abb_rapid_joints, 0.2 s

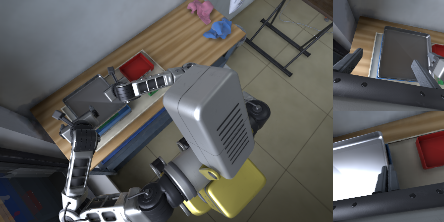R joints 74 -2 -76 79 -146 88 70, 549 93 942, 64 5 -77, 8 -100 0, 3. L joints 43 54 -18 131 -129 101 43, 463 279 1046, 70 1 -72, 2 -100 0, 110. Torso joints 377. Base. Camera 112 178 1746, 22 -25 -94, -63 -78 6
T_ROB_R: MoveAbsJ [74.2,-2.3,-75.9,79.0,-146.2,87.6,69.8], vmax, fine, tool0;
T_ROB_R: g_MoveTo 2.6;
T_ROB_L: MoveAbsJ [43.5,53.9,-18.3,130.7,-129.5,100.9,43.4], vmax, fine, tool0;
T_ROB_L: g_MoveTo 110.0;
Set_torso [377.1];
Set_base [0.0,0.0,0.0];

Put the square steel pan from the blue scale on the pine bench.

T_ROB_R: MoveAbsJ [76.1,-2.6,-74.5,79.3,-144.6,89.2,69.0], vmax, fine, tool0;
T_ROB_R: g_MoveTo 0.0;
T_ROB_L: MoveAbsJ [43.5,53.9,-18.3,130.8,-129.5,101.0,43.4], vmax, fine, tool0;
Set_base [-0.1,0.0,0.0];
